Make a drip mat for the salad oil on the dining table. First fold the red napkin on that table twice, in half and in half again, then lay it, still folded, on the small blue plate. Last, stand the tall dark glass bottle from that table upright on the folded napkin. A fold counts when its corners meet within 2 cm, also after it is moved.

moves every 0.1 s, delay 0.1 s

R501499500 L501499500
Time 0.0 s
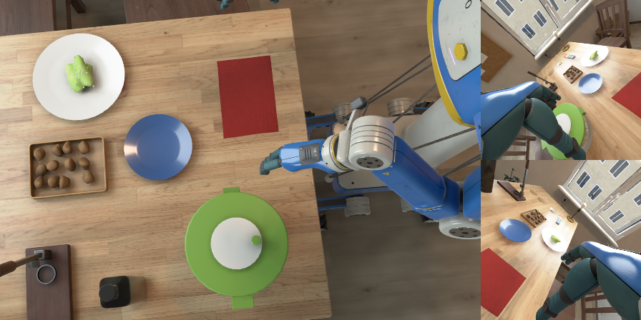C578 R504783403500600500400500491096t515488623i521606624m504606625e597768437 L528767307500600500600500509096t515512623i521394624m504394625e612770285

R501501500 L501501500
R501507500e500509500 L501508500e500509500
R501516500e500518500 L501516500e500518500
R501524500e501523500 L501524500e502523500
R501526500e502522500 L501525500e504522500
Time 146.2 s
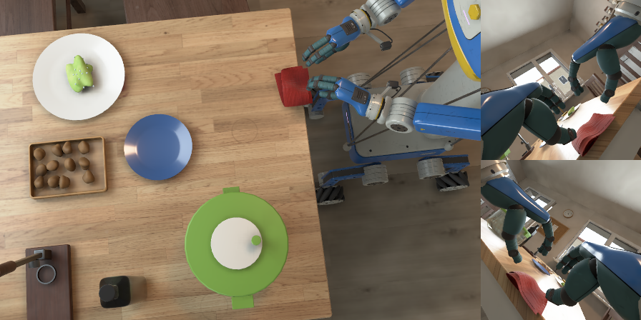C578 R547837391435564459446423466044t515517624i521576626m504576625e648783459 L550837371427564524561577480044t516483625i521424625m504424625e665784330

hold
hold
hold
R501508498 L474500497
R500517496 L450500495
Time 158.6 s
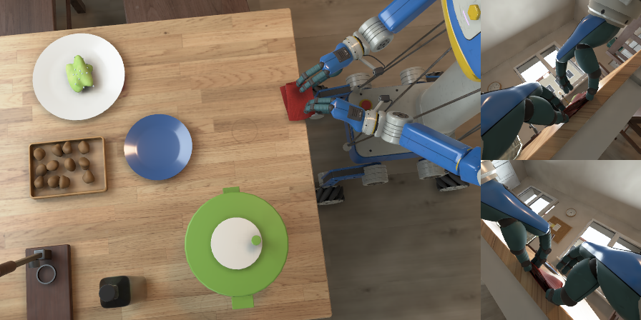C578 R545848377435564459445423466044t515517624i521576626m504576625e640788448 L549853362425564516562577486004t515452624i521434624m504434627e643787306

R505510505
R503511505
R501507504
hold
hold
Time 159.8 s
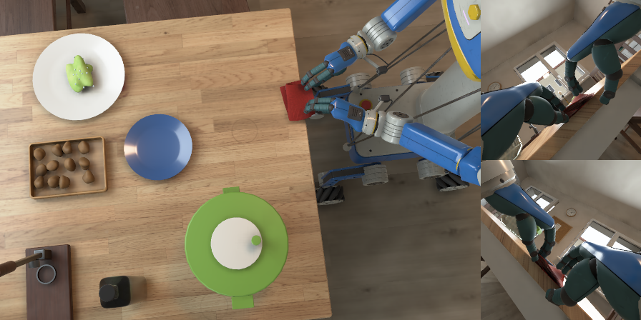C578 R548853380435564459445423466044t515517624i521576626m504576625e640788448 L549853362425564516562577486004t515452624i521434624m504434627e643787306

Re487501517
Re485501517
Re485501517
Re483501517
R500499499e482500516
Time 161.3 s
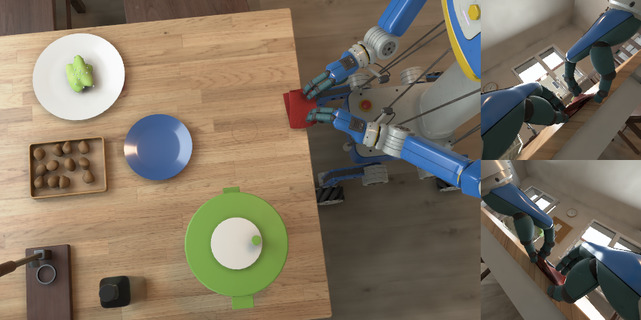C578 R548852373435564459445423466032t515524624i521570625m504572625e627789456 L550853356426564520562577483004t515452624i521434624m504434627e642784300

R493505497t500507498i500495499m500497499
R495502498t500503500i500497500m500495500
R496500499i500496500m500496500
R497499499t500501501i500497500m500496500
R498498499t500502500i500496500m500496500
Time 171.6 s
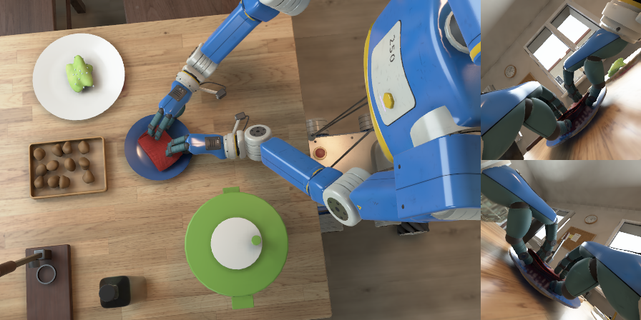C578 R447848343455564438463423448016t516532624i521563625m504563625e524774406 L458848331424564490564577508014t516466623i521438625m504437625e560786293

R512492505t499495501 L513494505t499511502e506502492
R519487509 L520489509t499510502e514505491
R525483511500500500500t500499500 L525485513e521507492
R528479513t500501500 L528480515t499504501
R529477513 L528478515t500497500
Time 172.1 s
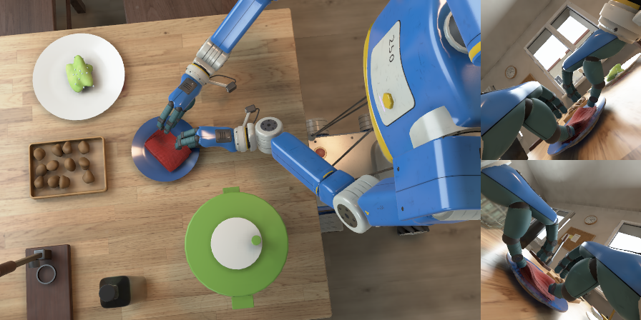C578 R455843347455565438462424448022t515527624i521565625m504564625e529773422 L466843336424565490564576508028t514478625i521436625m504436625e566788290

R531475514t500501500 L530476515t501493500
R532475515 L531476515
R521483509 L521484509
R509492503 L509493503t500498500
hold
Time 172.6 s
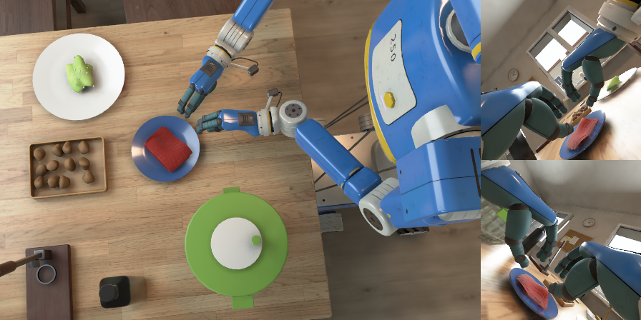C578 R468833354455564438462424448022t515528625i521565625m504564625e541769442 L478833343424564490564576508021t515472625i521436625m504436625e580791289

hold
hold
hold
L502498500
R503498498 L503498500
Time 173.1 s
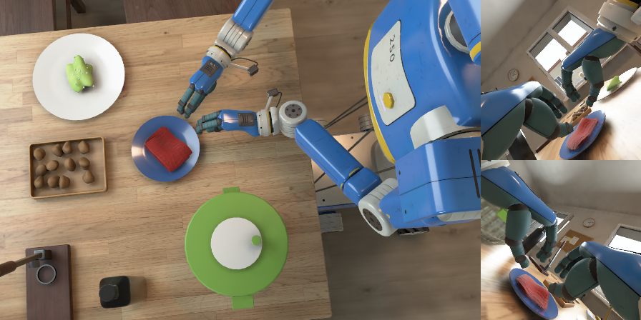C578 R467833354455564438462423448022t515528625i521565625m504564625e541769442 L478834343424564490564577508021t515471625i521436625m504436625e580791288

L502498499
hold
hold
hold
R510493504 L503476488507495502500t500510500i500489500m500489500e509501491
R519488509e512491518 L505454477514491503500t500522499i500477500m500482500e520501486
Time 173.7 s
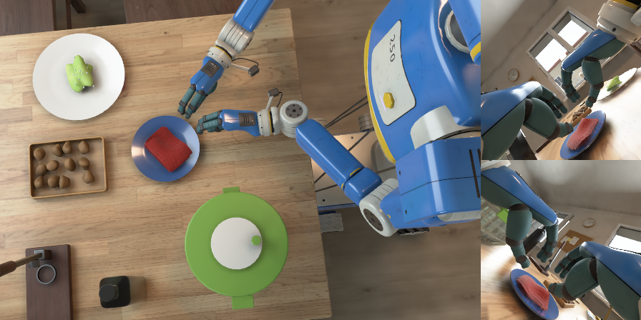C578 R468833354455564438462423448022t515528625i521565625m504564625e541769442 L478833343424564490564577508021t515471625i521436625m504436625e580791288

R523485512 L507443470517488504500t500531500i500468500m500468500e525501487
R523485511 L507445469516488504500t500527499i500475500m500475500
R522487511 L505449468516488504500t500516499m500483499
R521488511 L503455467516488504500i500495499
R519489510 L503462467515488504500i500498500e510499494
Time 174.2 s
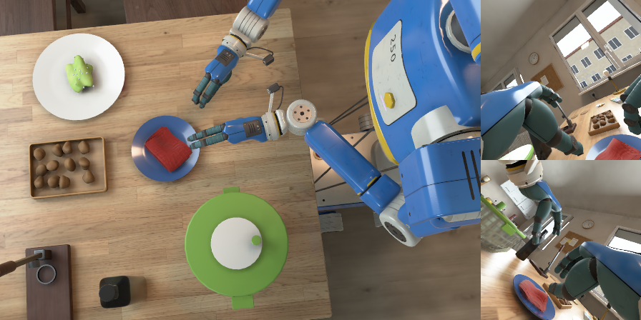C578 R478827360455564438462423448022t515528625i521565625m504564625e549765452 L481808329422562493555574539089t515505624i521400626m504402626e592791283

R519490509 L504468466515489504500i500499500e500499485
R519490509 L504476464515489504500e493498477
R518491509 L503485463515489504500e496498480
R517492509 L502492463515489504500e502498489
R517493508 L500497463515489503500e507499495
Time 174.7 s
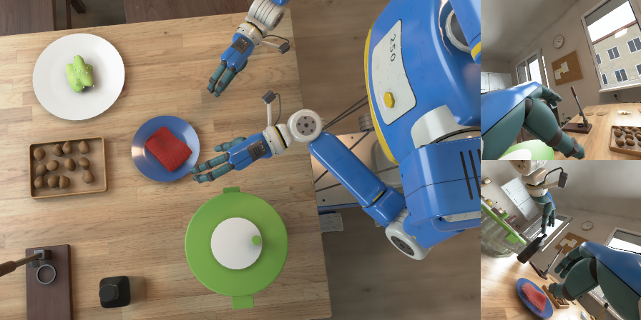C578 R487822365455564438462424448022t515528625i521565625m504564625e557760459 L483794312419558494540562568093t515507624i521399625m504399625e593790276

R517493508 L497499462514489503500
R517493508 L494501461514489503500
R516493508 L491501459514490503500
R516493507 L487501457514490503500
R516494507 L484502456514490503500
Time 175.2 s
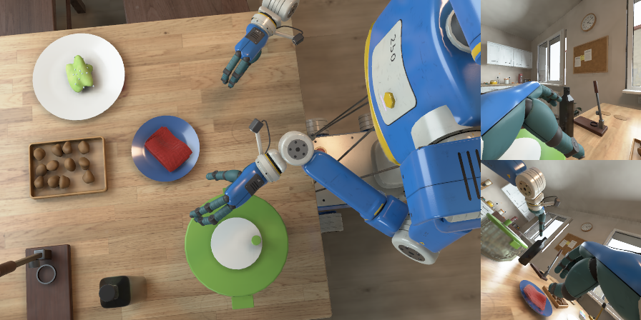C578 R495819370455564438462423448022t515528625i521565625m504564625e563755464 L480794292417555493522543588093t515507624i521399625m504399625e596790273

R515494507 L482503456514490503500
R515495507 L480505455513490503500
R514495506 L478506453513490503500e481500494
R514496506 L476508452513490503500e478499492
R513496506 L474509451513490503500
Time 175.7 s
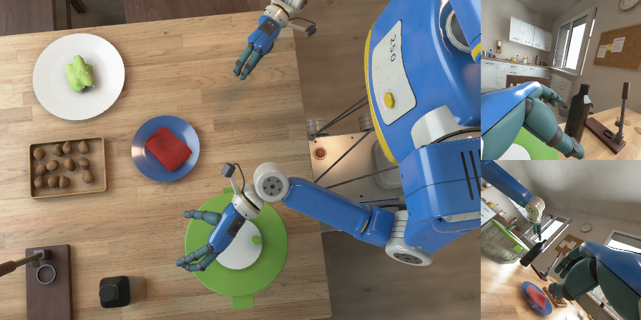C578 R503817374455564438462424448022t515528625i521565625m504564625e568751467 L470796269415552492503521598093t515507624i521399625m504399625e590790271

R513496506 L473512450513490503500
R511497505 L475512454512491502500
R508498503 L484508469508494501500
L495502488503498501500
L501499498
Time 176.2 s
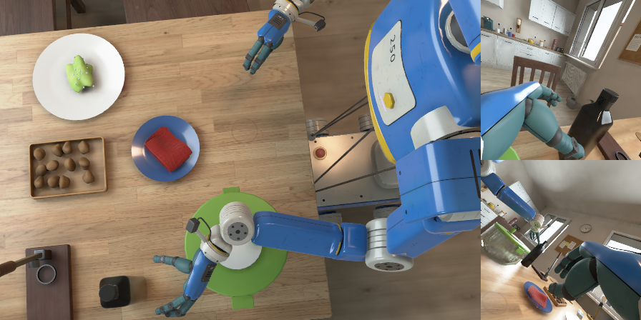C578 R508816377455564438462424448022t515528625i521565625m504564625e571748470 L458802246414550489487500599093t515507624i521399625m504399625e578789268

hold
hold
hold
hold
R500499499 L500500499
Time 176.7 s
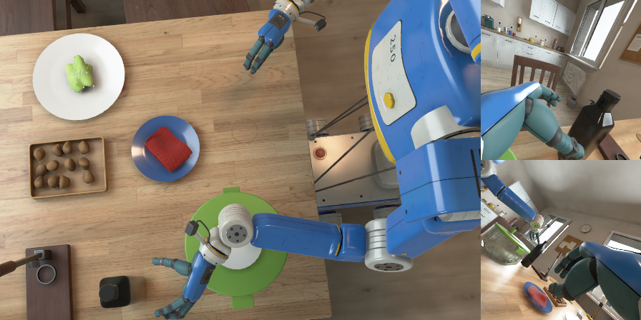C578 R508816378455564438462423448022t515528625i521565625m504564625e571747470 L458802246414550489487500599093t515507624i521399625m504399625e578789268

hold
hold
R501499500
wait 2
L484507498t500499500i500502500m500501500
L468516497
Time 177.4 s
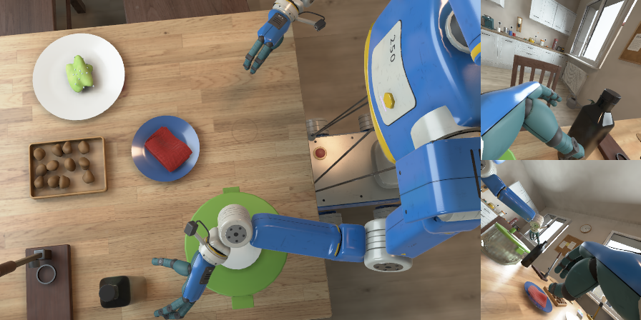C578 R508816378455564438462423448022t515528625i521565625m504564625e571748470 L457803245414550489487500599093t515507624i521399625m504399625e578789268

L462517496i500501500
L467514497t500498500i500501500
L475508497t500494501i500503500m501502500
L481504497t500499500i500501500m500501500
L487501498t500495501i500502501m500503501
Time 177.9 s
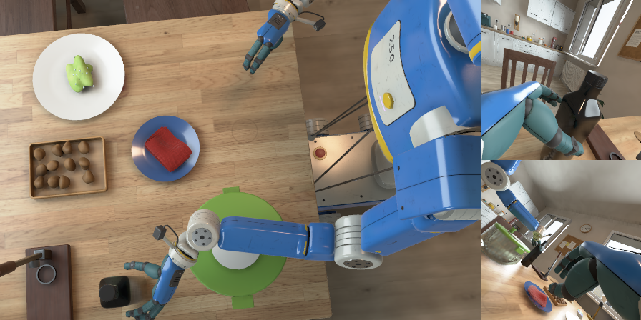C578 R508816378455564438462424448022t515528625i521565625m504564625e571748470 L440810243414550489487500599086t515503625i521403626m504401625e562785269

L491501498t500501500i501500500m500502500
L495500498i500501500
hold
hold
Lt500495500i500504500m500506501
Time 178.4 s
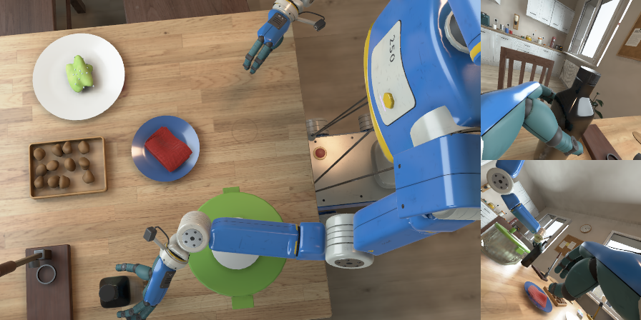C578 R508816378455564438462423448022t515528625i521565625m504564625e571748470 L436811243414550489487500599085t515503625i521404626m504403625e557783270

Lt500489500i500510500m500512501
Li500510500m500512500
Lt500490499i500510499m500512499
Lt500490500i500510500m500501500
L501499500t500501500i500499500m500501500
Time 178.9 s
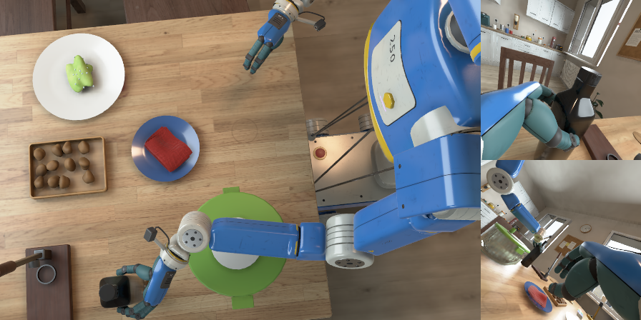C578 R508816378455564438462423448022t515528625i521565625m504564625e571748470 L436811243414550489487500599062t515493624i521416625m504415626e557783269

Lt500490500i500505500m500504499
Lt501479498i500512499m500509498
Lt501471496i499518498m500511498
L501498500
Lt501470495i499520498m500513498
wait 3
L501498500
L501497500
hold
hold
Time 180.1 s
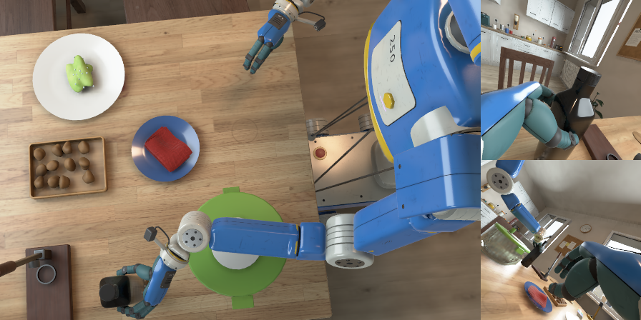C578 R508816378455564438462423448022t515528625i521565625m504564625e571748470 L436811243414550489487500599060t515491625i520416626m504416625e557784270

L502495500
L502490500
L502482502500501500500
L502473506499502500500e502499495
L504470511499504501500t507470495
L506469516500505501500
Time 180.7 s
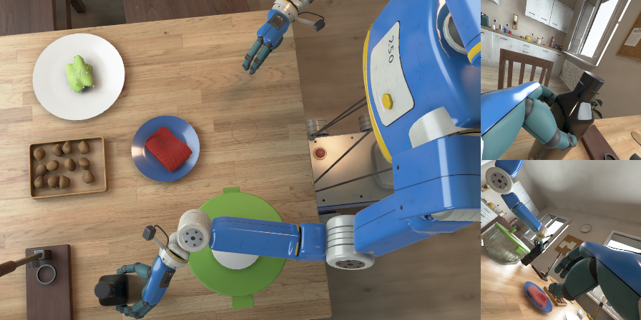C578 R507816377455564438462424448022t515528625i521565625m504564625e571747470 L436806244414551490489500599060t511491624i520417626m503416625e558784269

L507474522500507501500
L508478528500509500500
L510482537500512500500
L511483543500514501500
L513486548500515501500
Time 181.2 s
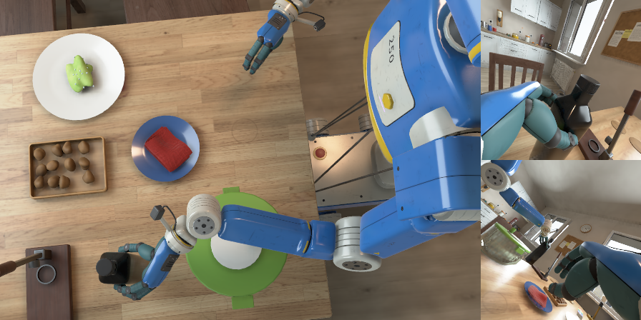C578 R508816377455564438462424448022t515528625i521565625m504564625e571747470 L439795257414550502503500600060t513491625i520417626m503416625e562785269

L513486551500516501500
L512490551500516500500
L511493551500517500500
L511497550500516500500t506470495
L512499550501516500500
